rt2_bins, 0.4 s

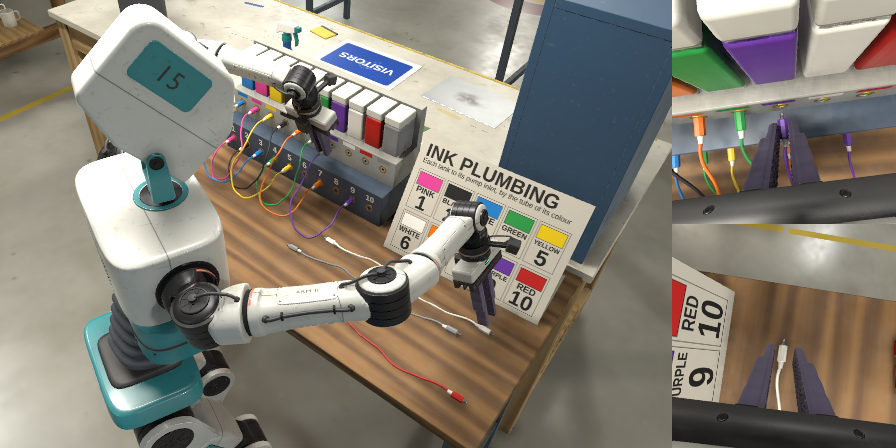R 633 -373 57, 14 -35 -93, -93 -37 0, 25. L 552 219 159, 35 14 -93, 37 -93 0, 13. Base. Camera -88 -870 1071, 39 62 -69, 86 -51 3

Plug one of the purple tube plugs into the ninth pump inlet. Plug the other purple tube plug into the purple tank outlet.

0 128 128 128 128 128 128 206 130 129 128 128 128 128 255 128 128 128
